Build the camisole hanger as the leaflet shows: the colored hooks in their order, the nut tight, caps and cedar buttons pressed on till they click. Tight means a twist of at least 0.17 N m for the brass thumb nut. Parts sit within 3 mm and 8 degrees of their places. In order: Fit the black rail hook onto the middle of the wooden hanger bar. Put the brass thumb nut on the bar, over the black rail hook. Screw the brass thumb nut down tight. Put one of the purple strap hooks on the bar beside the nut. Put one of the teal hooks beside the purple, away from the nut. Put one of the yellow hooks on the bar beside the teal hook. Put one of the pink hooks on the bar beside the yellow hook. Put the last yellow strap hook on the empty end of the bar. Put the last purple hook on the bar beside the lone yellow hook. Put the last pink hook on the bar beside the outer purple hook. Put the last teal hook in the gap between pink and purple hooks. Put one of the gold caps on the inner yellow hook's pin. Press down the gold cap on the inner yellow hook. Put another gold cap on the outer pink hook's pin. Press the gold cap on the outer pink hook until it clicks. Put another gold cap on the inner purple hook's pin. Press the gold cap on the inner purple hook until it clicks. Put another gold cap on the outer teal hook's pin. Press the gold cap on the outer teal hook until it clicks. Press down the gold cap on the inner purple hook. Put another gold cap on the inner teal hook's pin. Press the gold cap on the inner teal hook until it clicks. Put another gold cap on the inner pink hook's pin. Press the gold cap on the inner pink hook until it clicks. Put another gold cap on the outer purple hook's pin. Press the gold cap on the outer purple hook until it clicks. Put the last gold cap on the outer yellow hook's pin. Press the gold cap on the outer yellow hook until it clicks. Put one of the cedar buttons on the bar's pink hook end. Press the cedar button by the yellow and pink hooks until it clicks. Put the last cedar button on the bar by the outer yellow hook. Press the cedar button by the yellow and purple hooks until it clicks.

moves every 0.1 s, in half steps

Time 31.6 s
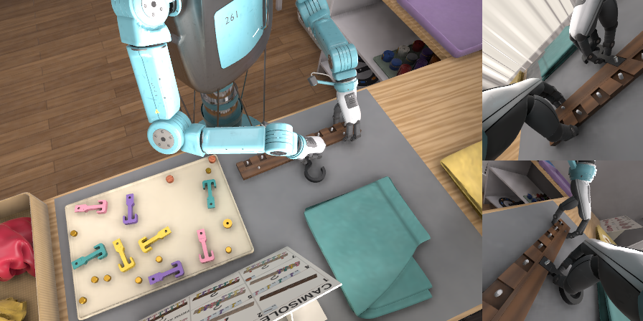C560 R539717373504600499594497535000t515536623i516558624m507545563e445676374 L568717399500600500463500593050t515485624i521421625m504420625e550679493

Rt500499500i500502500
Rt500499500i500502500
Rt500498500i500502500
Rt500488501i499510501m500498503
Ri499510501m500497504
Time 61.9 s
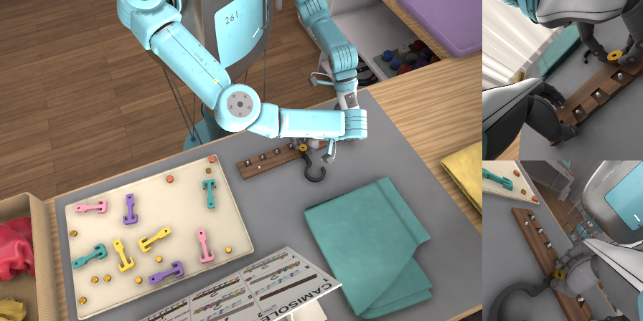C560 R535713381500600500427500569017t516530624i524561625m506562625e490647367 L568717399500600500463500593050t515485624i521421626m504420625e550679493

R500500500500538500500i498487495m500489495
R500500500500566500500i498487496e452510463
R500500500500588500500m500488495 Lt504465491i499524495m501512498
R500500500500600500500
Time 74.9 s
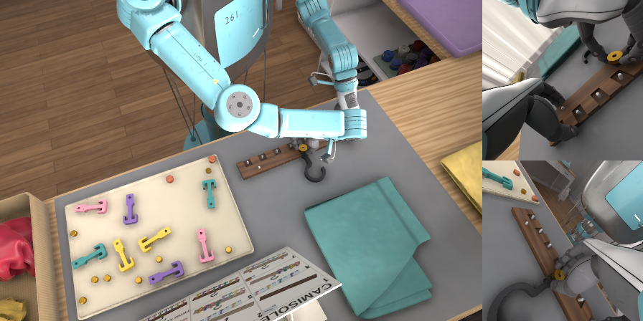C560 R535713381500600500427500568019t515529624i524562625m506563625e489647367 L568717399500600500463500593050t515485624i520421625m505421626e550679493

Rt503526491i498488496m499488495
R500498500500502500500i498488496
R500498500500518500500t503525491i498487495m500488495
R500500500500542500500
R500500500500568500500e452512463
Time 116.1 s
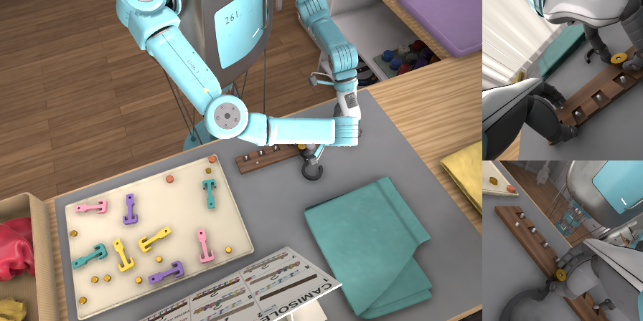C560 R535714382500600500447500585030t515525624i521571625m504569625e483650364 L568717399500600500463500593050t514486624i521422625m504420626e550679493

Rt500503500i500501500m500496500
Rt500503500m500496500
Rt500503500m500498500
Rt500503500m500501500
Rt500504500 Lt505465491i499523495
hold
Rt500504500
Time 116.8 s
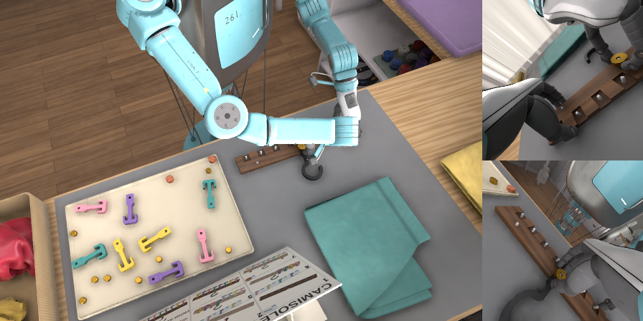C560 R535714382500600500447500585025t515530624i521572625m504568625e483650364 L568717399500600500463500593050t514486624i521422625m504420626e550679493

Rt500504500
hold
Rt500504500
Rt500505500
Rt500503500
Rt501512496i499493499m500496499
Rt502523490i499485496m501491497
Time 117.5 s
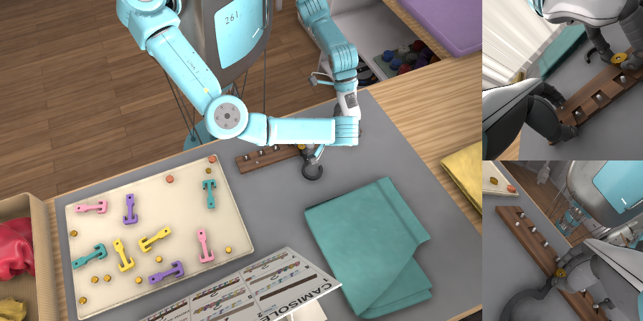C560 R535714382500600500447500585019t516534624i521568625m504568625e483650364 L568717399500600500463500593050t515486624i521422625m504420626e550679493

Rt504531485i499479494m501488496
Rt503529486i500483494m501487495
R499502502500508500500t503529486 Lt506464491
R499502502500518500500
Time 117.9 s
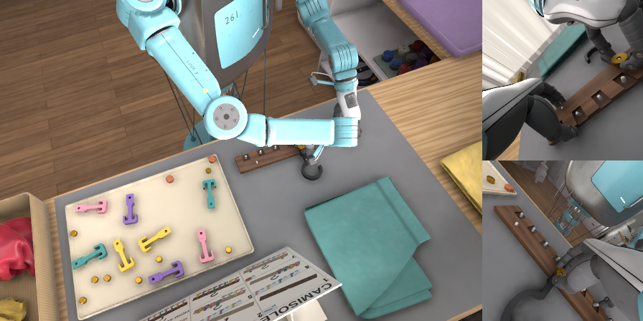C560 R535714382500600500451500587016t516536624i522566624m504567625e483650363 L568717399500600500463500593050t515486624i521422625m504420626e550679493

R498500501500524500500
R498500501500522500500
R501500502500514500500
hold
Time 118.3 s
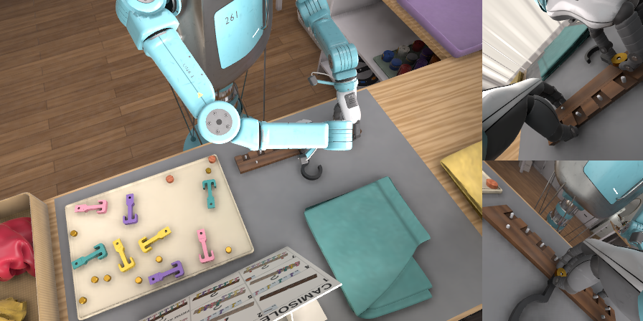C560 R534714382500600500462500593016t514536624i522565624m504567625e479652362 L568717399500600500463500593050t515486624i521422625m504421625e550679493

hold
hold
R501500502500510500500e494496493
R501500502500520500500
R500500500500524500500
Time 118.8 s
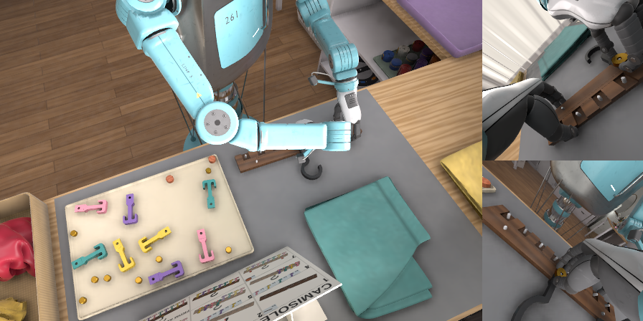C560 R534714383500600500469500595016t513536623i522565624m505568625e478652360 L568717399500600500463500593050t514486624i521422625m504421626e551678493

R500500500500522500500
R501500502500514500500t508529486m500485495
R502500501
hold
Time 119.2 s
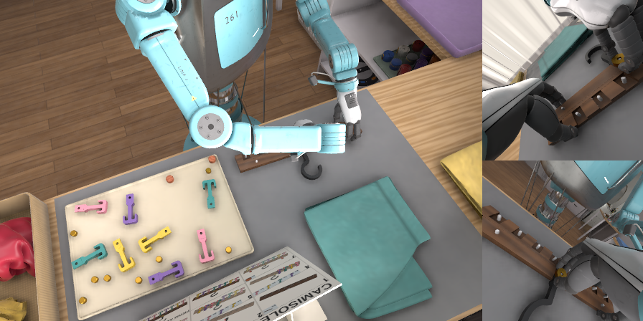C560 R534714383500600500479500598016t512536623i523564624m504568625e475652359 L568717399500600500463500593050t514486624i521422625m504420626e551678493

Lt508464491i498522495
R502500499500504500500t510529486i498486495
R502500499500512500500
R502500499500520500500
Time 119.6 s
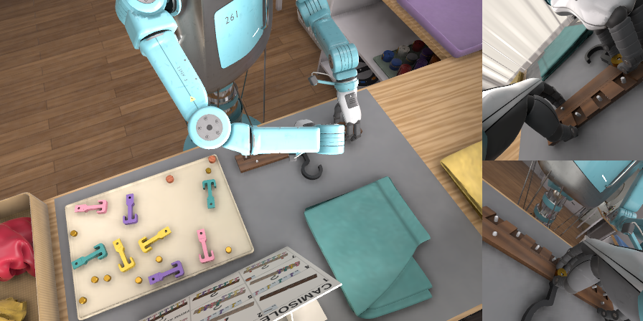C560 R534714383499600500484500599014t518537623i522563624m504568625e474653359 L568717399500600500464500593050t514486624i519422625m504421625e551678493

R502500501499524498500
R502500501499522498500t500525488m501485494
R502500499500514500500t496513494i499491497m500496499
Ri499489497 Lt501464490m501510498
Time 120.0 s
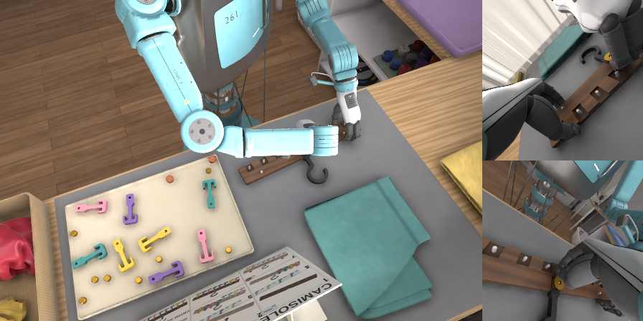C560 R535714383500600500497500600000t522554617i520560623m505554620e470654358 L567717399500600500463500593049t520486625i519421625m504422625e550679493

Rt497512494i499488496m500500501
R498500501t498513493i500486495m500498500 Lt499465490i501523495
Rt494486507i501505502m500505504
Rt494488507i501502502m500502504
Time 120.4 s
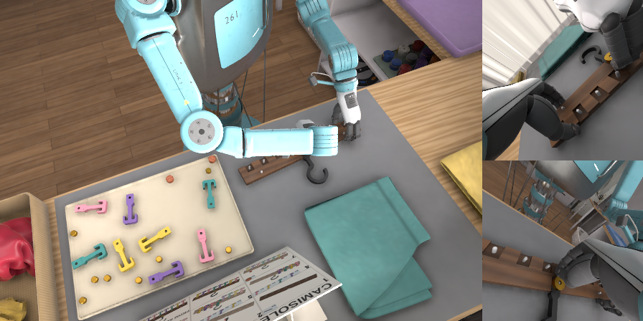C560 R534714383500600501497499600000t519550620i521562624m504556623e470654358 L568717399500600500463500593049t520485625i520421625m504421625e550679493

Rt495491506i501501502 Lt498465491
R501496498500496500500i500498501m500497501
R501488496500490500500i500496500m500496500
R501480498502486499500i500494500m500495500 Lt496466491
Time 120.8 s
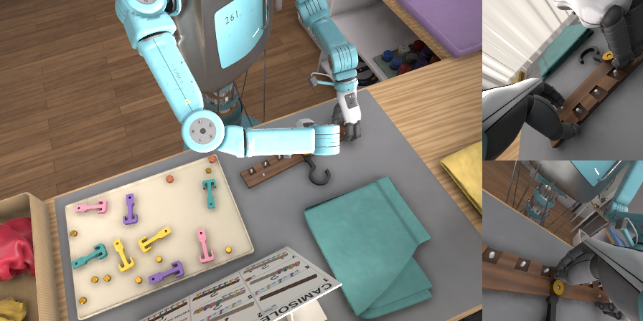C560 R534712383500600501492499600000t517546624i521559625m504554625e471654358 L568717399500600500462500593049t520485624i519420625m504421626e550679493

R501478498502486499500t498495500i500494500m500498500
R503484495502484501500t498486500i500501500m500507500
R503492495504476501500t499489500i500501500m500506500
R503496497504472501500t500494500i500502500m500505500
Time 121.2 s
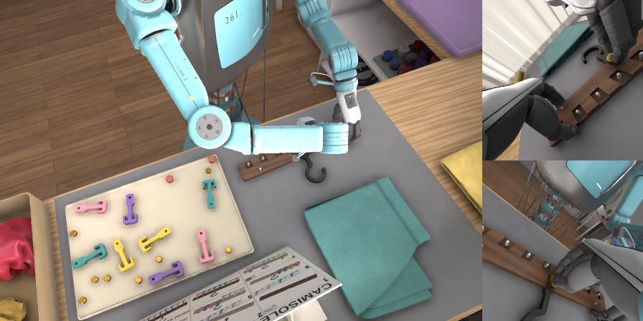C560 R535709382500600504477496597009t515534624i521558626m504558625e475651358 L567717399500600500463500593049t517485624i520421625m504421626e550679493

R501498496504472501500t500497500i500504500m500504500 Lt498466491
R501500496505472503500t500496500i500505500m500506500
R503498495503472503500t500491500i500510500m500510500
R503498497502480501500t500489500i500511500m500511500
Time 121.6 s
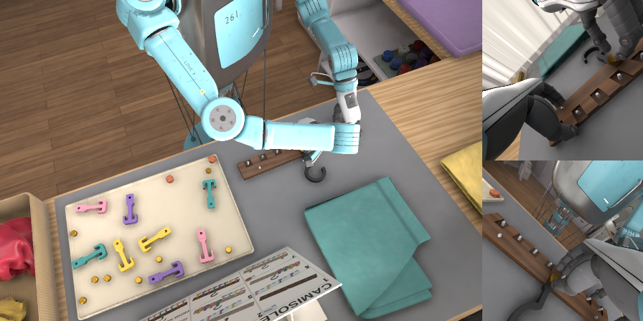C560 R535709381497600506460493591019t515530624i521563626m504564625e482649362 L568717399500600500463500593049t516485624i520421625m504420626e550679493

R501498498500490500500
Ri500505500
Rm500502500
hold
R500504500500502500500
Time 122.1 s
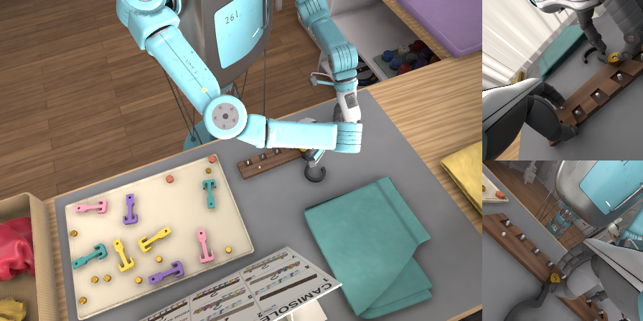C560 R535709381497600506456493590035t515522624i521572626m504572625e483649362 L568717399500600500463500593049t515485624i520421625m504420626e550679493

R500510500
R500514500500502500500
R501514502500502500500
R501512502500502500500
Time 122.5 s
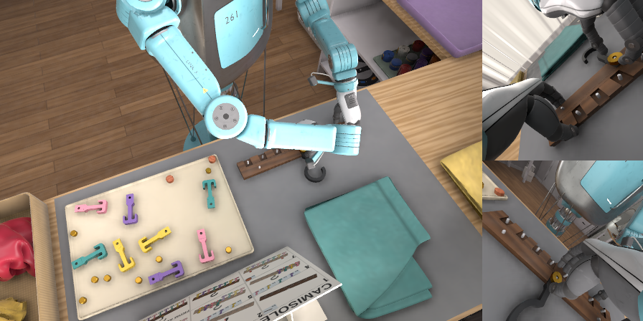C560 R535711381497600506457493590036t515522624i521572626m504572625e483650363 L568717399500600500463500593049t515485624i520421625m504420626e550679493

R500512500500502500500
R500512500500502500500
R501512502500504500500
R499510502
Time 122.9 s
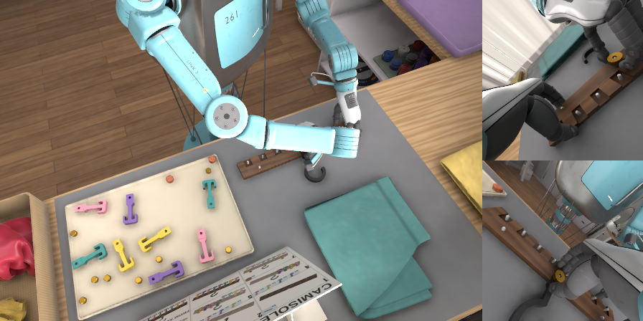C560 R535713381497600506459493591036t515522624i521572626m504572625e483650364 L568717399500600500463500593049t515485624i520421625m504420626e550679493

R498508501
Rt500499500
hold
hold
R496508501500504500500
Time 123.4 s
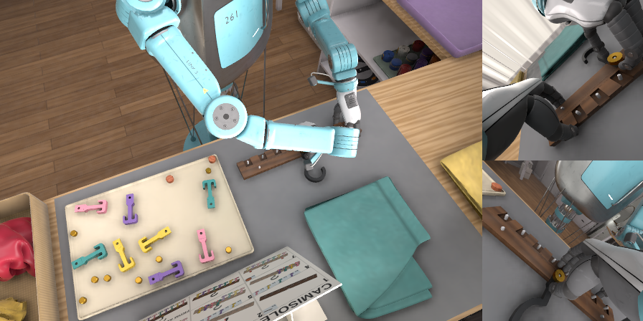C560 R535714381498600506460494591036t515522624i521572626m504572625e483650364 L568717399500600500463500593049t515485624i520421625m504420626e550679493

R497506503496508499500
R497506503493512498500 Lt498466491i501524495m501512497
R497504503493514498500
R496502501495512497500e484500486
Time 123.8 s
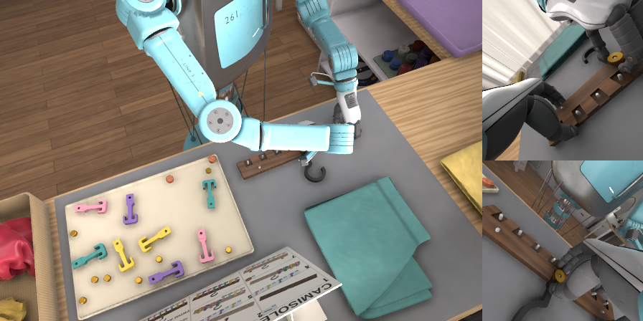C560 R535714382500600501467499594037t514521624i521572626m504572625e479652362 L568717399500600500462500593049t515485624i521421625m505420626e550679493

hold
R499502498500502500500
Ri500499500
Rt500505500i500495500m500495500
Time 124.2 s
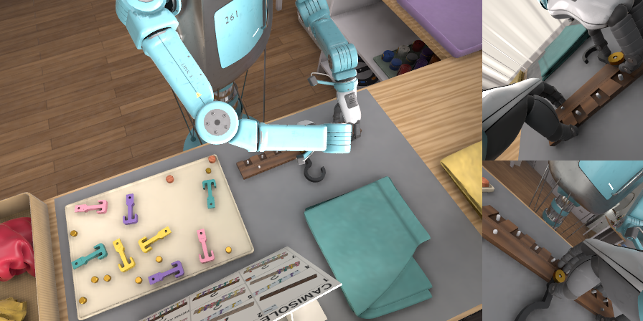C560 R535714381500600500469500595037t515521624i521572625m504572625e478651361 L568717399500600500462500593050t515485624i521421625m505420626e550679493

hold
Rt500505500i500494500m500495500
Rt500504500i500494500m500495500
Rt500504500i500494500m500495500
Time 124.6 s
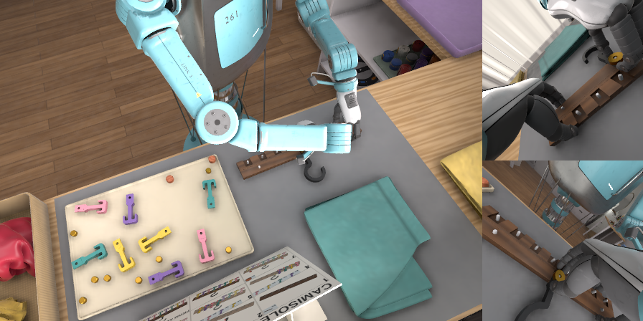C560 R535714382500600500469499595027t515526624i521568626m504567625e478651361 L568717399500600500462500593050t515485624i521421625m505420626e550679493

Rt500504500i500493499m500495500
Rt500499500i500492499m500495500
Rm499500500
Rt500507498i500496499m500498499
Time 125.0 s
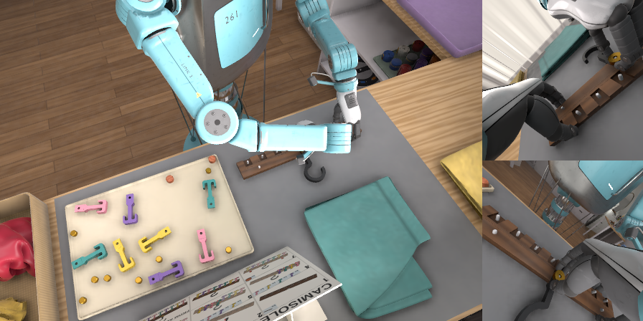C560 R535714382500600501469499595021t515526624i521562626m504563626e478651361 L568717399500600500462500593050t515485624i521421625m505420626e550679493

R499502498t502522494i499489496m500494497
Rt501518495i499490496m500494498
Rt501517495i499489496m500494498
Rt501517495i500488496m501493498
R502502499500504500500t502518494m501493497 Lt500466491m500512497
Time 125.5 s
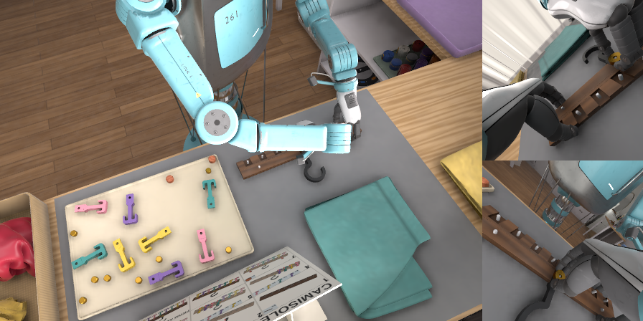C560 R535714382500600500469500595017t515529624i521561625m504562625e478651361 L568717399500600500462500593050t515485624i521421625m505420626e550679493

R504502501500512500500t502520494i500487495
R504500501500518500500t502521493i499486495m500492497
R504500501500520500500t502521493
R504500501500514500500t502522493i498486495
